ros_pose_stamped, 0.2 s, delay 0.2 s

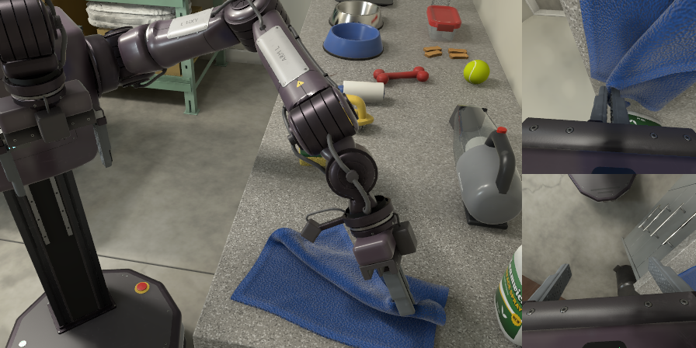R 376 14 1111, 0 0 -100, 0 100 0, 110. L 741 352 967, 59 9 -80, -53 79 -31, 4. Camera 977 -53 1527, -65 44 -62, 55 83 1
right_pose: {position: {x: 0.3755, y: 0.0137, z: 1.1110}, orientation: {x: 0.000, y: -1.000, z: 0.001, w: 0.001}}
right_gripper: {position: 0.1100}
left_pose: {position: {x: 0.7415, y: 0.3525, z: 0.9674}, orientation: {x: -0.321, y: 0.893, z: -0.062, w: 0.311}}
left_gripper: {position: 0.0045}

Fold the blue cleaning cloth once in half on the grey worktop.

right_pose: {position: {x: 0.3754, y: 0.0134, z: 1.1111}, orientation: {x: 0.000, y: -1.000, z: 0.000, w: 0.000}}
left_pose: {position: {x: 0.7546, y: 0.3370, z: 0.9382}, orientation: {x: -0.319, y: 0.888, z: -0.075, w: 0.324}}
left_gripper: {position: 0.0000}
